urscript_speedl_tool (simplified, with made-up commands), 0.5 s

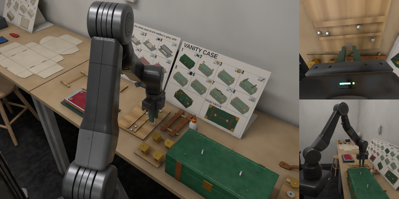R 17 791 832, 0 100 0, 58 0 82, 21. Base. Camera 834, 0 64 77, 100 0 0

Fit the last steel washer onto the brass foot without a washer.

speedl(in_tool([-0.001, -0.003, 0.022, 0.00, -0.01, -0.04]), a=5)
rq_move(207)
set_base([0.000, 0.000, 0.000])
